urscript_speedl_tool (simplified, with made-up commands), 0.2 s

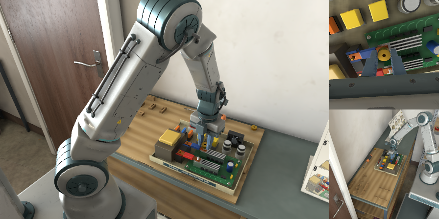R 130 619 660, -1 100 0, 76 1 -65, 24. Base. Camera 702, -1 57 82, 100 2 0

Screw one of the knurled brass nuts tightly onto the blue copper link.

speedl(in_tool([0.002, 0.001, 0.011, 0.00, 0.00, 0.00]), a=5)
rq_move(255)
set_base([0.000, 0.000, 0.00])
